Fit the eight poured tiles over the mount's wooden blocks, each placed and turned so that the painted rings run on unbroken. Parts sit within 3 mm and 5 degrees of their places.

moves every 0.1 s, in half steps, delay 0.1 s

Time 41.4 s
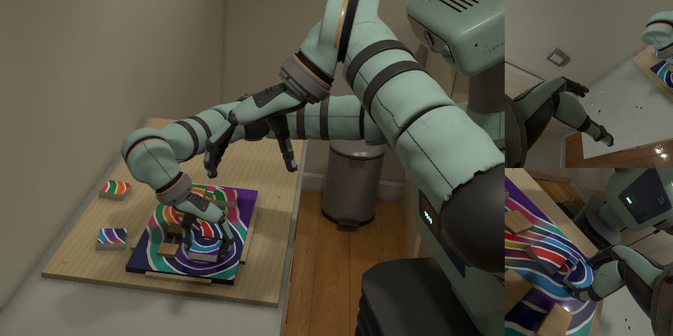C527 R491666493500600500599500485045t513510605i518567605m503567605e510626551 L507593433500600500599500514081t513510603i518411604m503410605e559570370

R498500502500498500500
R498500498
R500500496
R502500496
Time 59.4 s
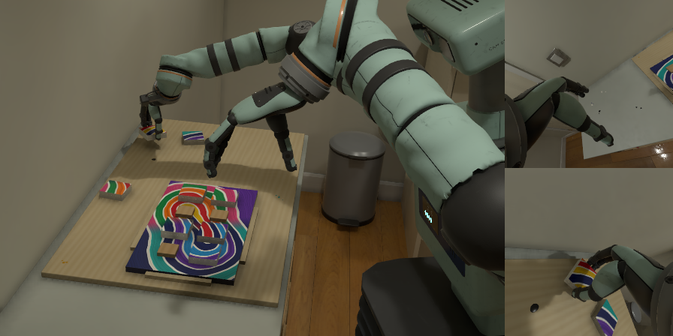C527 R452664610500600500445500584045t513510605i518568605m504568605e537599591 L507593433500600500599500514081t513510603i518411604m503410605e559570370

R521474444500484500500t501516498i500491499m500494499
R530478413500474500500t501525495i500485498m500491498
R538484397500468500500t502532492i500480496m500489497
R542492389498466500500t502531492
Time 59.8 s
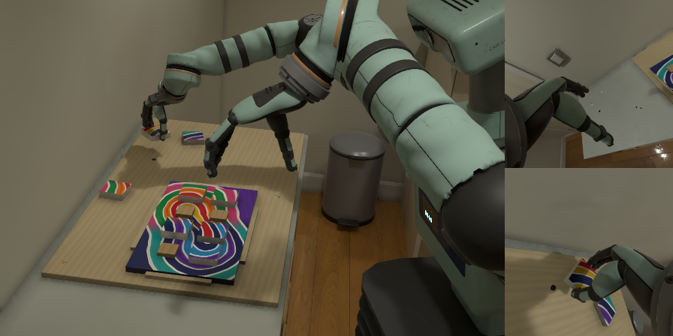C527 R455659598500600500435500576045t513510604i518567605m504568605e542595593 L507593433500600500599500514081t513510603i518411604m503410605e559570370

R542496383498466498500t502530493i499481497m500489498
R540498381498466498500t502527494i499483497m500490498
R538498379498464498500t502524495i499485498m500491498
R540498379498464498500t501521496i499487498m500492498
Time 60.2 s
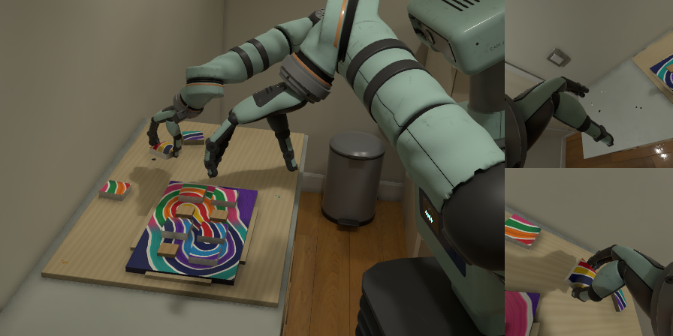C527 R463659577500600501420500559044t513511604i518567605m504568605e546593595 L507593433500600500599500514081t513510603i518411604m503410605e559570370

R542498383498466498500t501517498i499490499m500493499e480490484
R540500385498464500500t501515498i500491499m500494499e474488478
R540502387498464500500t501514498m500495499
R538504397500468498500i500492499
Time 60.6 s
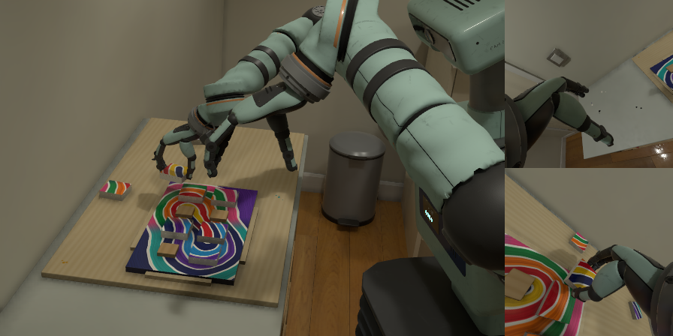C527 R472659548500600500405500532045t513510605i517567605m503568605e543591592 L507593433500600500599500514081t513510603i518411604m503410605e559570370

R529510423500476498500t501519497i500489499m500493499
R519518452498486498500t501523496i499486498m500492499
R510518476498492500500t502526495i499484497m500491498
R504512492
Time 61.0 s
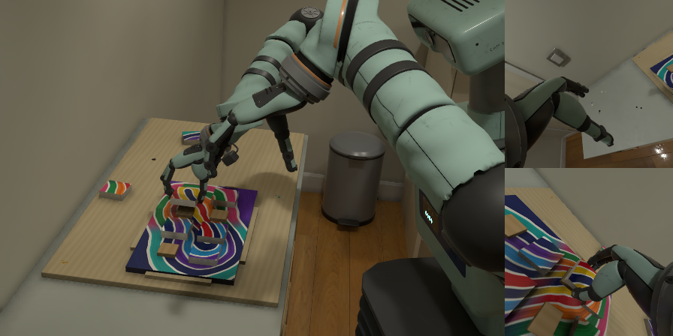C527 R478662531501600501401500515045t513510604i518567605m503568605e537591588 L507593433500600500599500514081t513510603i518411604m503410605e559570370

R502504500t501525495
Rt501524495i500485498
Rt501523496i500486498
hold
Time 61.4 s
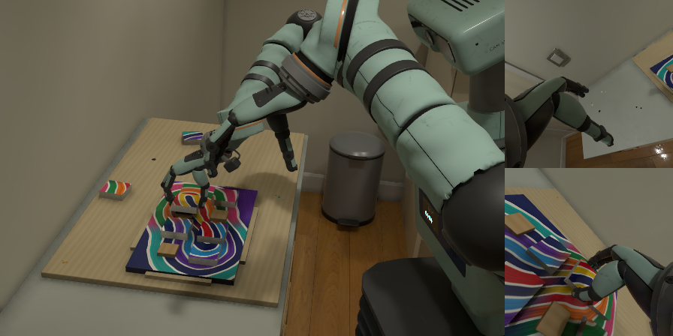C527 R479664530500600500401500513044t513510604i517567605m503567605e536592587 L507593433500600500599500514081t513510603i518411604m503410605e559570370

Rt501521496i500487498m501492498
hold
R502498500t501520497m500493499
Ri500488499
hold
